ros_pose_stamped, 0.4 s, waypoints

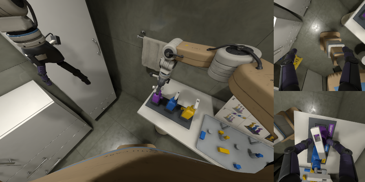R 480 -169 174, 1 2 -100, 87 -50 0, 40, tips 0 -28 146, 0 28 146. L 343 257 426, 0 0 -100, 0 -100 0, 126, tips 0 75 146, 0 -74 147. Base. Camera 92 -2 686, 61 -2 -79, -3 -100 0
right_pose: {position: {x: 0.4800, y: -0.1694, z: 0.1739}, orientation: {x: -0.865, y: -0.502, z: -0.011, w: 0.008}}
right_gripper: {position: 0.0397}
right_thumb: {thumb_x: 0.0000, thumb_y: -0.0280, thumb_z: 0.1456}
right_index: {index_x: 0.0000, index_y: 0.0283, index_z: 0.1463}
left_pose: {position: {x: 0.3427, y: 0.2573, z: 0.4257}, orientation: {x: -1.000, y: 0.000, z: 0.001, w: 0.001}}
left_gripper: {position: 0.1261}
left_thumb: {thumb_x: 0.0000, thumb_y: 0.0746, thumb_z: 0.1460}
left_index: {index_x: 0.0000, index_y: -0.0741, index_z: 0.1465}
base: {forward: 0.0000, left: 0.0000, turn_left: 0.000}

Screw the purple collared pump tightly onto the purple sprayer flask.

right_pose: {position: {x: 0.4799, y: -0.1696, z: 0.2289}, orientation: {x: -0.776, y: -0.631, z: 0.001, w: 0.002}}
right_gripper: {position: 0.0416}
right_thumb: {thumb_x: 0.0000, thumb_y: -0.0285, thumb_z: 0.1455}
right_index: {index_x: 0.0000, index_y: 0.0277, index_z: 0.1462}
left_pose: {position: {x: 0.3424, y: 0.2580, z: 0.4256}, orientation: {x: -1.000, y: 0.000, z: 0.001, w: 0.001}}
